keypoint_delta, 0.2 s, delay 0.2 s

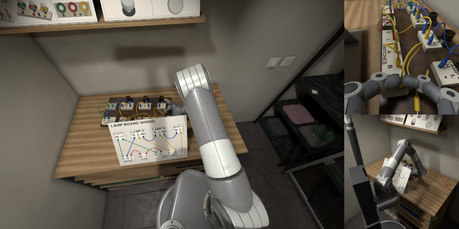R -64 799 549, -81 57 14, 17 0 99, 1, tips 0 -13 157, 30 124 158, 0 11 160, -30 125 157. Base. Head 16 55. Camera 876, 0 82 57, 100 0 0

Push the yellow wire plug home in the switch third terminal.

R500513501500500503499500494t500505498i500490507m500490495r500489509 B500500500 E500500
